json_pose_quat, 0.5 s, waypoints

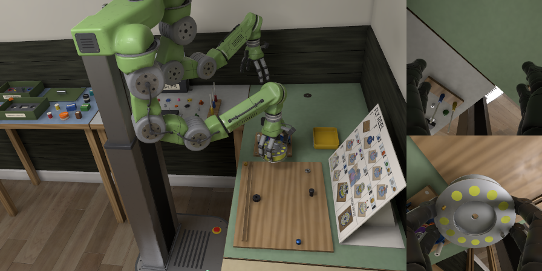R 454 13 95, 0 0 -100, -49 -87 0, 79, tips 19 -49 146, 18 46 146, -18 46 146, -18 -45 146. L 333 485 179, 0 0 -100, 70 -71 0, 126, tips 18 74 147, 18 -74 147, -18 -74 147, -18 74 147. Base. Camera 538 -1178 1041, -24 78 -58, 97 21 -12
{"right": {"position": [0.454, 0.013, 0.095], "rotation": [0.000, 0.968, -0.252, -0.001], "gripper": 0.079, "thumb": [0.019, -0.049, 0.146], "index": [0.018, 0.046, 0.146], "middle": [-0.018, 0.046, 0.146], "ring": [-0.018, -0.045, 0.146]}, "left": {"position": [0.333, 0.485, 0.179], "rotation": [0.001, 0.925, 0.380, 0.000], "gripper": 0.126, "thumb": [0.018, 0.074, 0.147], "index": [0.018, -0.074, 0.147], "middle": [-0.018, -0.074, 0.147], "ring": [-0.018, 0.074, 0.147]}, "base": [0.000, 0.000, 0.000]}

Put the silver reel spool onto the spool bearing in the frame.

{"right": {"position": [0.447, 0.101, 0.112], "rotation": [-0.002, 0.999, 0.051, -0.004], "gripper": 0.064, "thumb": [0.018, -0.023, 0.143], "index": [0.019, 0.006, 0.138], "middle": [-0.017, 0.006, 0.138], "ring": [-0.017, -0.007, 0.138]}}
